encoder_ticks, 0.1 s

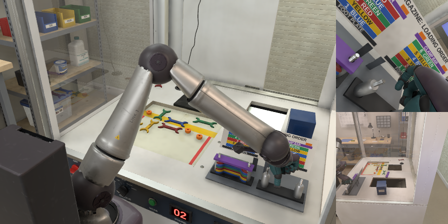R joints 23 38 -46 97 83 49 -114, 443 -412 67, 6 -23 -97, 100 -1 6, 31, tips 15 15 108, 16 79 108, 7 43 73, -10 39 63, -22 39 57. Torso joints 604. Base. Camera -337 -417 693, 78 40 -49, 46 -89 1
2307,2478,1529,3148,2991,2610,748,31,15,15,108,16,79,108,7,43,73,-10,39,63,-22,39,57,604,0,0,2048

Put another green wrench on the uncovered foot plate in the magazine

2214,2395,1491,3210,2934,2573,803,32,15,15,107,16,79,108,7,43,73,-10,39,64,-21,39,59,605,0,0,2048
